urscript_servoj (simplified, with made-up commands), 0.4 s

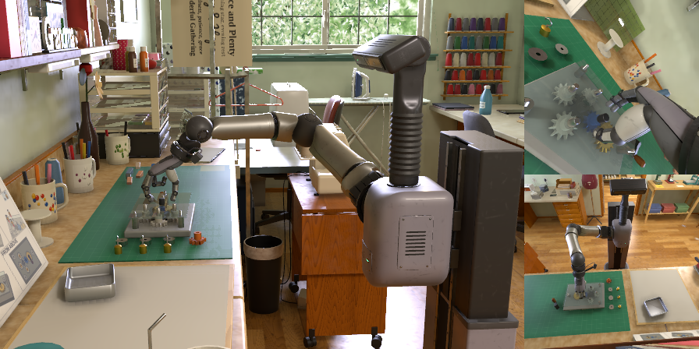R joints 140 52 45 83 -79 -56 24, 592 -293 76, 2 -4 -100, 100 -1 2, 42, tips 12 12 104, 20 66 105, 5 66 105, -8 34 55. Torso joints 646. Base. Camera 428 1219 496, -6 -97 -23, -100 6 0
servoj([2.4364, 0.9162, 0.7791, 1.4527, -1.3809, -0.9799, 0.4239])
rq_move(123)
set_thumb([0.012, 0.012, 0.104])
set_index([0.020, 0.066, 0.105])
set_middle([0.005, 0.066, 0.105])
set_ring([-0.008, 0.034, 0.055])
set_torso([0.646])
set_base([0.000, 0.000, 0.0000])

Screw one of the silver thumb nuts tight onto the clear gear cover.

servoj([2.4421, 0.6864, 0.7819, 1.4395, -1.4027, -1.0537, 0.8175])
set_thumb([0.012, 0.013, 0.104])
set_middle([0.005, 0.067, 0.105])
set_torso([0.647])
